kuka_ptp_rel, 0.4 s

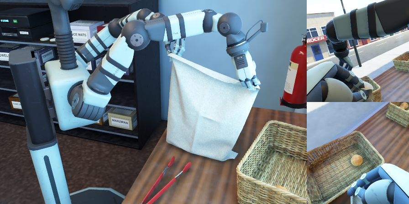R joints 151 14 -14 58 45 -62 74, 551 -492 322, 65 11 -75, -46 -72 -51, 0, tips 10 51 97, 18 41 103, 2 51 107, -11 41 102. L joints 121 2 99 75 28 -27 -30, 380 -256 375, -40 -57 -72, -47 80 -38, 0, tips 13 -36 103, 18 -47 105, 4 -45 104, -10 -42 102. Torso joints 604. Camera -61 -1083 673, 36 81 -46, 91 -42 -4

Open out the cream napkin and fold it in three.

R: PTP_REL {A1 -3.86, A2 -2.89, A3 2.40, A4 -2.40, A5 0.61, A6 -0.12, A7 3.09}
L: PTP_REL {A1 2.85, A2 4.75, A3 -2.81, A4 6.46, A5 2.95, A6 6.30, A7 0.22}
L: GRIP(0.3)
